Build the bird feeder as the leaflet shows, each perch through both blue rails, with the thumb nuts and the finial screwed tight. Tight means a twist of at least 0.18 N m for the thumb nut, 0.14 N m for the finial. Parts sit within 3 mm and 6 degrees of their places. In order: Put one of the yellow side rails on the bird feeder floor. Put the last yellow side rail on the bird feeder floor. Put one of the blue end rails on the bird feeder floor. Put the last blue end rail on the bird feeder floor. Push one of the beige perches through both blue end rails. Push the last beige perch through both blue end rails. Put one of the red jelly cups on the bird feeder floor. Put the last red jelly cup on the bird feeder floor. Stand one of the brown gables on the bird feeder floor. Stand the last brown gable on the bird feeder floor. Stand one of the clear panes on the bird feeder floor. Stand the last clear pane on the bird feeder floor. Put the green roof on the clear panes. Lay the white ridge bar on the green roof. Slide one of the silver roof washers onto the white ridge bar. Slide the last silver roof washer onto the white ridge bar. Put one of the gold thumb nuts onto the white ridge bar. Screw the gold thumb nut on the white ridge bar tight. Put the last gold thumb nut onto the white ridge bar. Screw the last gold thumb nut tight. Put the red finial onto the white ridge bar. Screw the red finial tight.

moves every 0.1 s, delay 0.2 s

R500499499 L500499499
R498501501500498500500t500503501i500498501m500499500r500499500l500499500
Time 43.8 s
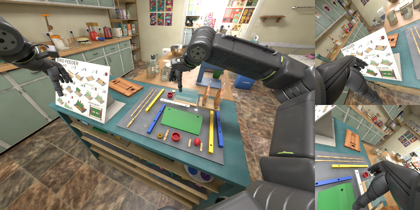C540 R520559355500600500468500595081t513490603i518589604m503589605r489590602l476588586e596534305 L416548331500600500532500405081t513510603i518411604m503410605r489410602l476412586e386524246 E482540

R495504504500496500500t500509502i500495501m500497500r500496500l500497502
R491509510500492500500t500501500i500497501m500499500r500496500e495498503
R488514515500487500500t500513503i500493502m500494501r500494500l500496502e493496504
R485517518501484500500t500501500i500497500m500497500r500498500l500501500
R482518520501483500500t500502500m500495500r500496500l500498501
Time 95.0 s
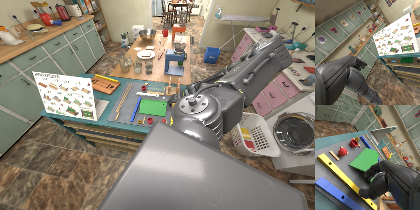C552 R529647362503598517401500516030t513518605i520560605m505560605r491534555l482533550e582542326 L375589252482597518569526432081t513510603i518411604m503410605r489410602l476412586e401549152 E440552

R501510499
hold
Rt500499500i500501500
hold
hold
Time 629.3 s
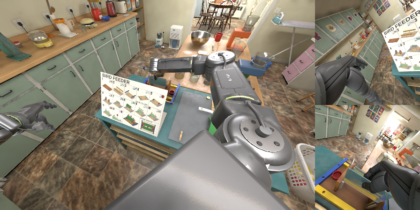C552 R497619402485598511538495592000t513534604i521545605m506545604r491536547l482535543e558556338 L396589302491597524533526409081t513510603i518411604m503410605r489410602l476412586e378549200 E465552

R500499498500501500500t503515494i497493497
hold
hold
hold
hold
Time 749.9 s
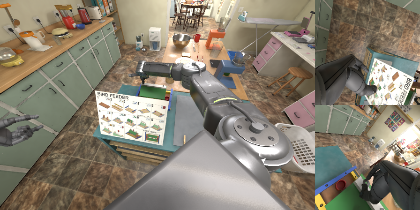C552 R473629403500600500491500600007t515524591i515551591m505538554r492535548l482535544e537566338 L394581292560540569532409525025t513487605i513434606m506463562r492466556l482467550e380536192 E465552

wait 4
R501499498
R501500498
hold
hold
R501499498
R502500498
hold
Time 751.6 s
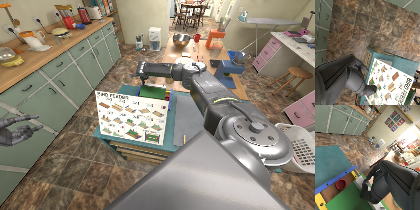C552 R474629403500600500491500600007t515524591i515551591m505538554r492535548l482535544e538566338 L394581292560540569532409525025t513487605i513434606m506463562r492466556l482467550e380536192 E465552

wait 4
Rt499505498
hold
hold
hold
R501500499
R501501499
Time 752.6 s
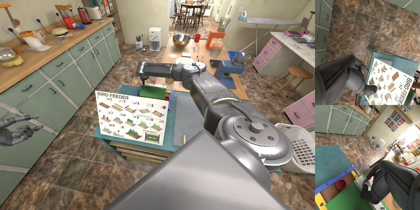C552 R474629403500600500491500600007t514524591i515551591m505538554r492535548l482535544e538566338 L394581292560540569532409525025t513487605i513434606m506463562r492466556l482467550e380536192 E465552

R501502499
R501502499
R501502499
hold
R501501499
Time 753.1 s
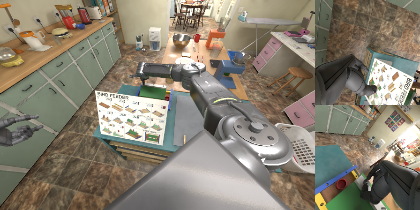C552 R474630403500600500491500600007t514524591i515551591m505538554r492535548l482535544e537567338 L394581292560540569532409525025t513487605i513434606m506463562r492466556l482467550e380536192 E465552

R501501498
R500501498
R500501498
R500501499
R501501499
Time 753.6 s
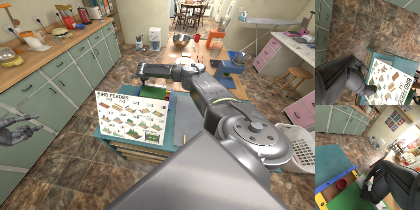C552 R474631403500600500491500600007t514524591i515551591m505538554r492535548l482535544e537567338 L394581292560540569532409525025t513487605i513434606m506463562r492466556l482467550e380536192 E465552

hold
R501500499
R501501500
hold
hold
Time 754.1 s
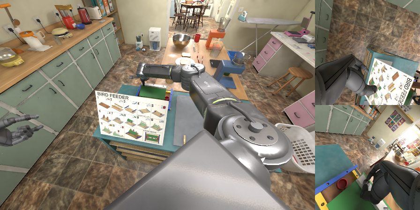C552 R473632403500600500491500600007t514524591i515551591m505538554r492535548l482535544e537567338 L394581292560540569532409525025t513487605i513434606m506463562r492466556l482467550e380536192 E465552

hold
Rt500504498i501496499
Rt500501500i500499500
Rt500499500i500501500
Rt500498500
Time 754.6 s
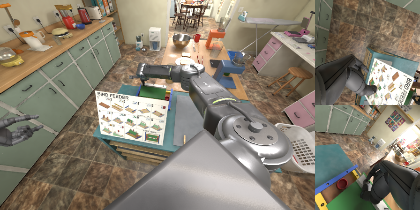C552 R473632403500600500491500600007t514524591i515551592m505538554r492535548l482535544e536568338 L394581292560540569532409525025t513487605i513434606m506463562r492466556l482467550e380536192 E465552

Rt500497500i500503500
Rt500494500i499508500m500499503r500499502l500500501
Ri499509500m500500505r500499504l501498503
Rm500500505r500499503
Rm500500505l500499502
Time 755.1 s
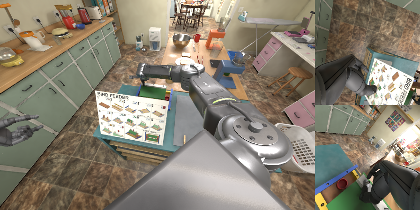C552 R473632403500600500491500600014t514520591i515556592m505537555r492535549l482535544e536568338 L394581292560540569532409525025t513487605i513434606m506463562r492466556l482467550e380536192 E465552

Rm500499504r500500502l500500501
Rt500500499l500500501
Rl500500501
Rr500500502l500500501
R501498499l500500501
Rr500500502l500500502
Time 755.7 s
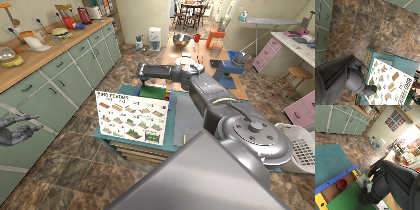C552 R473632403500600500491500600018t514518590i514561592m505536562r492534553l482533548e536568338 L394581292560540569532409525025t513487605i513434606m506463562r492466556l482467550e380536192 E465552

hold
R501498499
R501494499
R502490499
R502486499
R502485499
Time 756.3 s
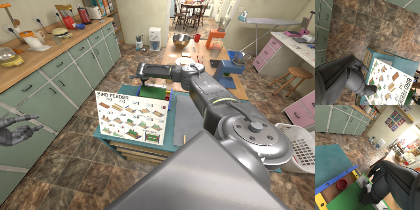C552 R473631403500600500491500600018t514518590i514561592m505536562r492534555l482533550e537567338 L394581292560540569532409525025t513487605i513434606m506463562r492466556l482467550e380536192 E465552

R503485498
R503486498
R503488499
R503491500
R502494499
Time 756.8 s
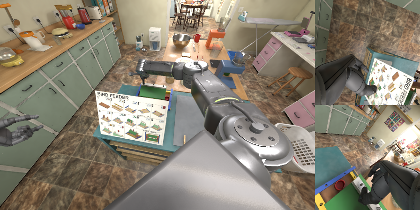C552 R474625403500600500491500600018t514518590i514561592m505536562r492534555l482533550e539565338 L394581292560540569532409525025t513487605i513434606m506463562r492466556l482467550e380536192 E465552

hold
hold
hold
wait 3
R508499497
R517498495
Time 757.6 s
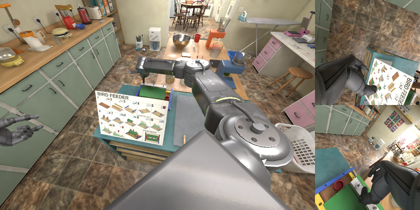C552 R474623403500600500491500600018t514518590i514561592m505536562r492534555l482533550e540564339 L394581292560540569532409525025t513487605i513434606m506463562r492466556l482467550e380536192 E465552

R530498491500499500500
R540498487e541494497
R546497485500498500500
R549497486500498500500
R548498487499498500500
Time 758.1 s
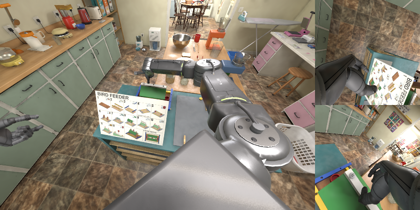C552 R485623400500600500490500600018t514518590i514561592m505536562r492534555l482533550e550563338 L394581292560540569532409525025t513487605i513434606m506463562r492466556l482467550e380536192 E465552

R547499487499498500500
R545499487499498500500
R546499487500498500500
R546499486499498500500
R547499485499498500500
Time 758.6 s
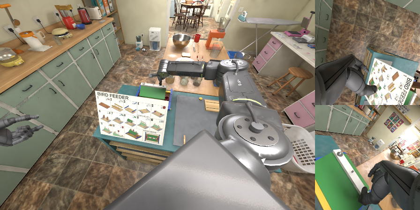C552 R505622395500600500487500599018t514518590i514561592m505536562r492534555l482533550e570560333 L394582292560540569532409525025t513487605i513434606m506463562r492466556l482467550e380536192 E465552

R546498485499498500500
R546498485500498500500
R546498486500498500500
R545499485
R541503477499498500500
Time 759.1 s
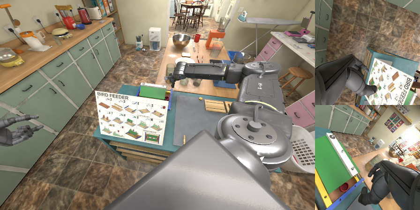C552 R525622389500600500484500599018t514518590i514561592m505536562r492534555l482533550e587557324 L394581292560540569532409525025t513487605i513434606m506463562r492466556l482467550e380536192 E465552

R536508467499498500500
R532510459500498500500
R530510456500498500500
R529510455499497500500e524488467
R528510454
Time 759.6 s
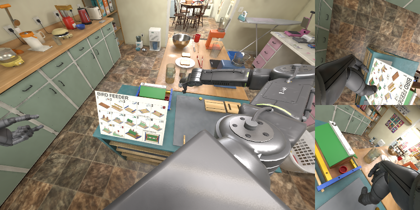C552 R542624376500600501481499598018t514518590i514561592m505536562r492534555l482533550e601552311 L394581292560540569532409525025t513487605i513434606m506463562r492466556l482467550e380536192 E465552

R528511455499498500500
R529512455500498500500e517489465
R531512456500497500500
R532512456
R532512455499498500500
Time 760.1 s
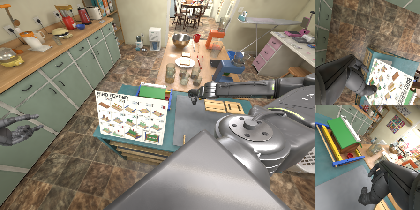C552 R555629357500600501478499597018t514518590i514561592m505536562r492534555l482533550e610546296 L394582292560540569532409525025t513487605i513434606m506463562r492466556l482467550e380536192 E465552

R528512455499498500500
R517516459
R506520463
R498523465
R496523466e504520481
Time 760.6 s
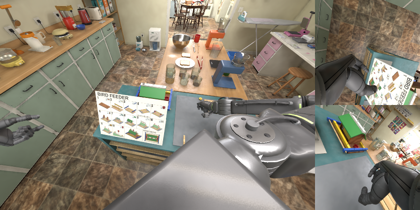C552 R567636339500600501475500597018t514518590i514561592m505536562r492534555l482533550e615543279 L394582293560540569532409525025t513487605i513434606m506463562r492466556l482467550e379536193 E465552

R496523465
R497523466
R498522466e501516483
R499521468500500499500e499497518
R499521468e491483558
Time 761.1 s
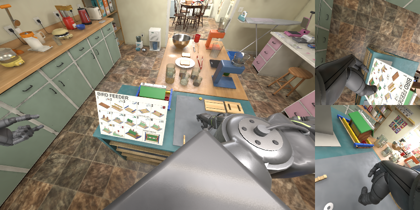C552 R565646324500600500475500597018t514518590i514561592m505536562r492534555l482533550e617551270 L394582293560540569532409525025t513487605i513434606m506463562r492466556l482467550e380536193 E465552

R497521469499499500500e483484580
R495520476
R496517485
R498514491500500501500
R499512492
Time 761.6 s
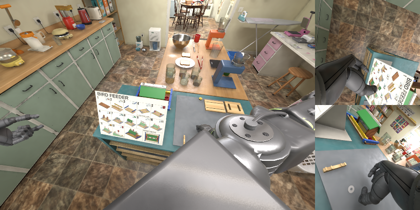C552 R565655311501600500474500597018t514518590i514561592m505536562r492534555l482533550e613549289 L394582293560540569532409525025t513487605i513434606m506463562r492466556l482467550e380536192 E465552

R499511492
R499511493
R499509494
R499507496
R500504497
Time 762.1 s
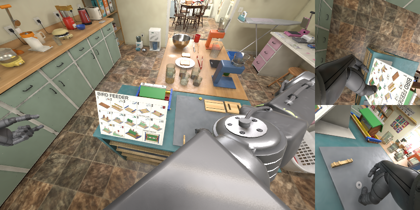C552 R564661308500600500474500597018t514518590i514561592m505536562r492534555l482533550e607554302 L394582293560540569532409525025t513487605i513434606m506463562r492466556l482467550e380536193 E465552

hold
hold
hold
hold
hold
hold
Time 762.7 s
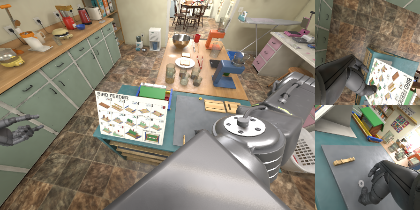C552 R564662307500600500474500597018t514518590i514561592m505536562r492534555l482533550e605556306 L394582292560540569532409525025t513487605i513434606m506463562r492466556l482467550e380536193 E465552

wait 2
R500501499
R500502499
R499505500
R499507500
R499508500
R499508500
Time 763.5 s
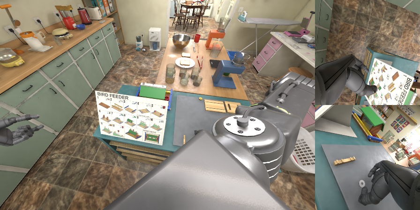C552 R563664308500600500474500597018t514518590i514561592m505536562r492534555l482533550e604557307 L394582293560540569532409525025t513487605i513434606m506463562r492466556l482467550e380536193 E465552

R499508500e495508505
R499508500
R500506499
R500503499
R500502498
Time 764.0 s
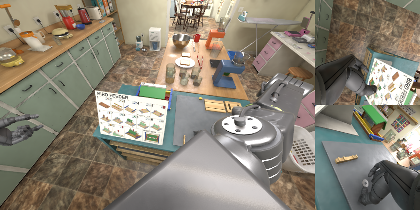C552 R563667308500600500474500597018t514518590i514561592m505536562r492534555l482533550e601560310 L394581292560540569532409525025t513487605i513434606m506463562r492466556l482467550e380536192 E465552

R500502499e500502499
R501502499
R501502499
hold
R500501499
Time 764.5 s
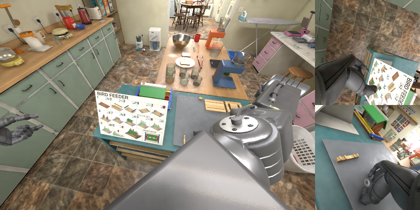C552 R563668308500600500474500597018t514518590i514561592m505536562r492534555l482533550e600561310 L394581292560540569532409525025t513487605i513434606m506463562r492466556l482467550e380536192 E465552

hold
hold
hold
Ri499501500
hold
hold
hold
Ri500501501
hold
R500501500i499501501
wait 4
R501502500i499502502
hold
hold
Ri499503502
Rt500505500i500496501
hold
hold
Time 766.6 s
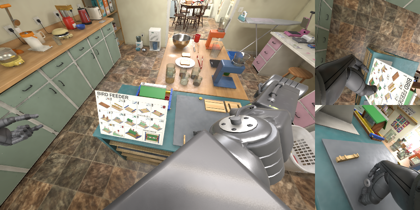C552 R563668308500600500474500597018t514518590i514560591m505536562r492534555l482533550e600562311 L394581293560540569532409525025t513487605i513434606m506463562r492466556l482467550e380536193 E465552

Ri500496500
Rt500502500i500496501
Ri500496501
R501501498t500502500i500496501
Rt500503500i500496501
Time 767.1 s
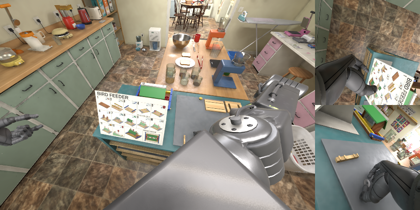C552 R563668308500600500474500597010t514523590i515555591m505536562r492534555l482533550e600562311 L394581292560540569532409525025t513487605i513434606m506463562r492466556l482467550e380536192 E465552

Rt501503500i501496501
Rt500498500i500500501
Rt500501499i500498499
Rt500503498i500497498m500500497r500500497l500500498
Rt501504499i501496499
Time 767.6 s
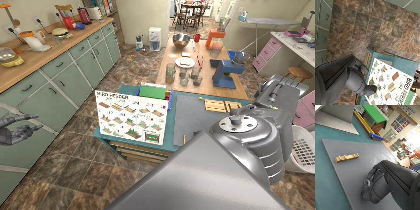C552 R563668308500600500474500597007t514524590i515552591m505536562r492534555l482533550e600562311 L394581292560540569532409525025t513487605i513434606m506463562r492466556l482467550e380536193 E465552

hold
Rm500500497r500500498l501500498
R501499499i500496499r500500498
R501497499m500500497r500500498l500500498
R501495500
R501492500t500505498i501496498m500500498r500501498l500500498
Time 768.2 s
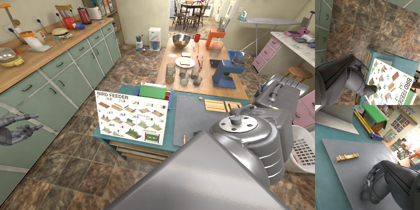C552 R563668308500600500474500597007t515525590i515552591m505536557r492534551l483533546e600562311 L394581292560540569532409525025t513487605i513434606m506463562r492466556l482467550e380536193 E465552

R500491500
R500491499
R500491499
R501491499
R501491500
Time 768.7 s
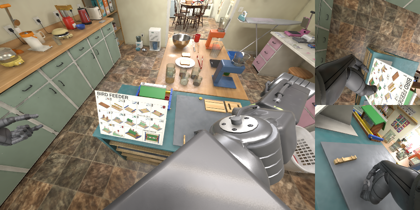C552 R563665308500600500474500597007t514525590i515552591m505536555r492535549l482533544e602558308 L394581292560540569532409525025t513487605i513434606m506463562r492466556l482467550e380536193 E465552

R501492500
R500492500e503493497
R500493499
R501494499
R501496499
